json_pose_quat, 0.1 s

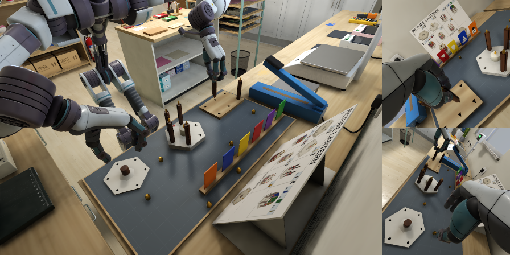R 742 -326 214, 0 0 -100, 17 99 0, 62, tips 21 17 153, 30 99 155, 5 99 155. L 619 192 172, 1 0 -100, -97 23 -1, 8, tips 23 -42 153, 30 -70 155, 5 -70 155. Base. Camera 1161 -437 610, -57 50 -66, 70 71 -7
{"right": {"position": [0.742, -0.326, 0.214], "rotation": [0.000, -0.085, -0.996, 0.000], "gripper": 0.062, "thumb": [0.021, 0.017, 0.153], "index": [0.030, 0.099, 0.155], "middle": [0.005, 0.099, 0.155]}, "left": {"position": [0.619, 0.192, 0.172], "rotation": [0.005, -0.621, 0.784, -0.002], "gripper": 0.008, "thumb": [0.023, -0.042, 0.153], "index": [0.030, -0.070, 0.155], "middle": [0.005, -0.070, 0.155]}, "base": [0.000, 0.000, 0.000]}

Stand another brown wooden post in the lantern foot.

{"right": {"index": [0.030, 0.098, 0.155]}, "left": {"position": [0.628, 0.157, 0.172], "rotation": [0.001, -0.590, 0.808, -0.004], "gripper": 0.000, "thumb": [0.024, -0.059, 0.147], "index": [0.029, -0.059, 0.150], "middle": [0.006, -0.062, 0.151]}}
